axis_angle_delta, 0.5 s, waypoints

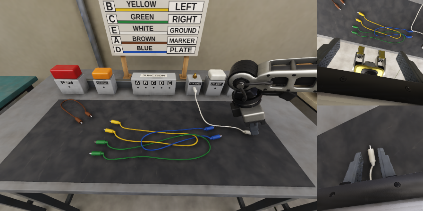R 391 -314 39, -10 -49 -86, -98 21 0, 30. L 431 107 430, 0 0 -100, 0 -100 0, 110. Base. Head 0 43. Camera 123 0 386, 73 0 -68, 0 -100 0

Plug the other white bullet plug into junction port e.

right position: 0.1 -0.1 -2.2; rotation: -0.05 -0.02 -1.00 1.1
left position: 0.0 0.0 0.0
base: 0.0 0.0 0.0
